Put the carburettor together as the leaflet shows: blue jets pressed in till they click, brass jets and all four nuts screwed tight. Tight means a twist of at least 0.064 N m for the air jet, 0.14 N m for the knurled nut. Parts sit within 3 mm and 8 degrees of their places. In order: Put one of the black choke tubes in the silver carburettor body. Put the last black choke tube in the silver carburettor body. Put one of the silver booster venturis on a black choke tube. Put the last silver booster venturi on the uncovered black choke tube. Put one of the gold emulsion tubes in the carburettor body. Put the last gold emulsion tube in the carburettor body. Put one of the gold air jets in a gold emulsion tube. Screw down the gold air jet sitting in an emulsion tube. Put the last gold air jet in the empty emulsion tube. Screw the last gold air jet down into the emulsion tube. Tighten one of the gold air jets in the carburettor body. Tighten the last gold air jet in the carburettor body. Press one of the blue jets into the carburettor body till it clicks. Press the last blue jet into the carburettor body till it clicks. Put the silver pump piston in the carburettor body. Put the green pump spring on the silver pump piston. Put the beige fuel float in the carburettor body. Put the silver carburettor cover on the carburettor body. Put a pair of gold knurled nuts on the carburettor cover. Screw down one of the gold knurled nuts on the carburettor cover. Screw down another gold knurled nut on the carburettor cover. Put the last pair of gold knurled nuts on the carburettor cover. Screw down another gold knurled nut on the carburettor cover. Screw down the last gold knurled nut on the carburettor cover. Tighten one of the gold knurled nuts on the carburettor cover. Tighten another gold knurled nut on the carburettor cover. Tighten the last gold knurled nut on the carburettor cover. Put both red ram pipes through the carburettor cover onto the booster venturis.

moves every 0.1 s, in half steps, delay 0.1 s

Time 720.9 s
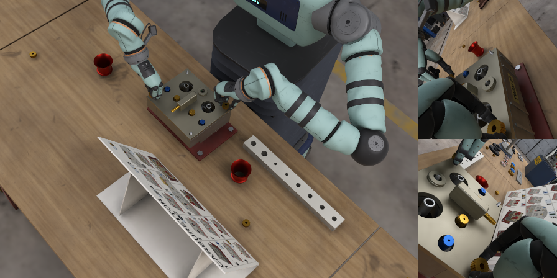C559 R486803463500600500558500419007t513525604i513551605m505538553e458786546 L535802456500600500592500461008t513477605i513450606m505462552e618773411

L500498502
L500496502
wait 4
Rt501511497i502489497
Rt501503499i501497499m500500501
Rt500495500i500505500m500500502 Lt501490497i501509497
Rt498495500i501505500m500500503
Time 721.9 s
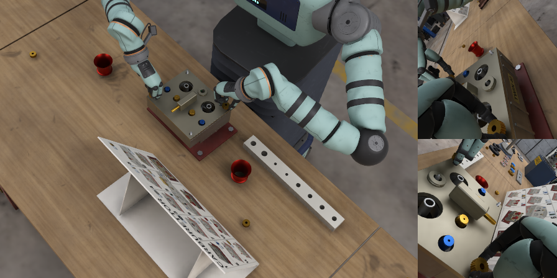C559 R486802463500600500558500419008t513524604i513552605m505538553e458787546 L535802456500600500592500461008t513477605i513451606m505462552e618773411

Rt494498500i506503500
R500496502t490502500i510498500m500500502
Rt488506500i511495500
Rt492507500i507494500m500500501
Rt499508500i501492499m500500501
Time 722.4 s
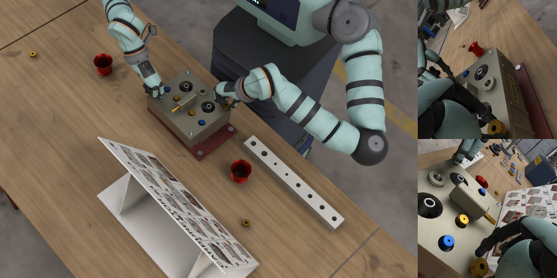C559 R486802463500600500558500419008t502524604i524552605m505537556e458786546 L535802456500600500592500461008t513477604i513451606m505462552e618773411

Rt506510499i495489498m500500501
Rt509511499i494488497m500500501
Rt509506499i495493497
Rt509506499m500500501
Rt510506499i496494497
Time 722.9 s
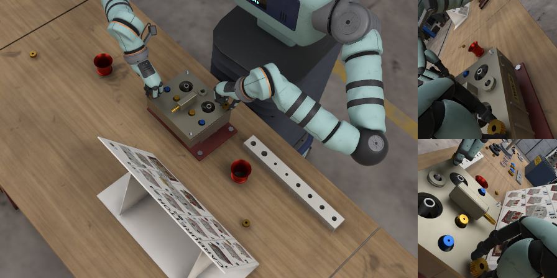C559 R486802463500600500558500419000t503529604i522547605m505537558e458786546 L535802456500600500592500461008t513477604i513451606m505462552e618773411

Rt510507498i496493497
Rt510508497i495493496
Rt510508497
Rt510509497i496491497
Ri497490497
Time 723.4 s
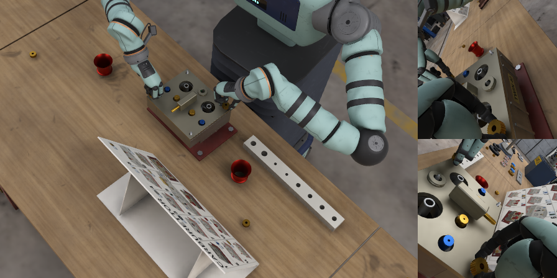C559 R486803463500600500558500419006t508526604i517550605m505537558e458786546 L535802456500600500592500461008t513477604i513451606m505462552e618773411

Rt508511497
Rt503499500i498501500
Rt502496500i499504500
Rt501496499i499505499
Rt497497499i503503499
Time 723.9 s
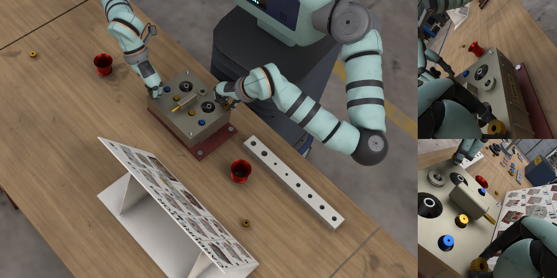C559 R486802463500600500558500419010t513523605i513553606m505538558e458786546 L535802456500600500592500461008t513477604i513451606m505462552e618773411

Rt491500500i509500500
Rt487504500i512496500
Rt489506500i511494500
Rt496508500i504493500
Rt503510499i497491498
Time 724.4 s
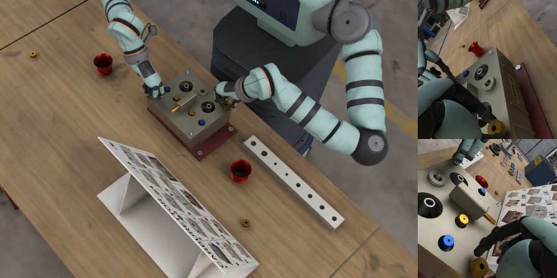C559 R486802463500600500558500419007t500525604i525551605m505538558e458786546 L535802456500600500592500461008t513477604i513451606m505462552e618773411

Rt508512499i493488497
Rt510507499i495491497
Ri496493498
Ri496493497
Rt509507498
